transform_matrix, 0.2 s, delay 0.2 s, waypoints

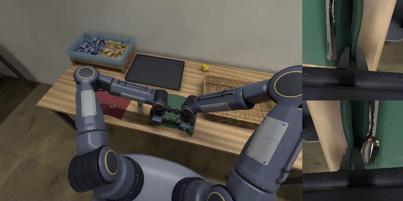R 383 -66 13, 0 0 -100, 100 0 0, 6. L 381 69 13, 0 0 -100, -100 0 0, 12. Base. Head 15 55. Camera 42 19 715, 55 15 -82, 26 -97 0
right matrix: 0.004 1.000 -0.004 0.383 1.000 -0.004 -0.001 -0.066 -0.001 -0.004 -1.000 0.013; gripper: 0.006
left matrix: -0.003 -1.000 -0.003 0.381 -1.000 0.003 -0.003 0.069 0.003 0.003 -1.000 0.013; gripper: 0.012
base: 0.000 0.000 0.000
head: 0.263 0.960

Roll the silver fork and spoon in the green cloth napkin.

right matrix: 0.003 1.000 0.000 0.387 1.000 -0.003 -0.002 -0.066 -0.002 0.000 -1.000 0.012; gripper: 0.005
left matrix: -0.001 -1.000 0.000 0.385 -1.000 0.001 -0.001 0.070 0.001 0.000 -1.000 0.011; gripper: 0.009
base: 0.000 0.001 0.000
head: 0.265 0.959
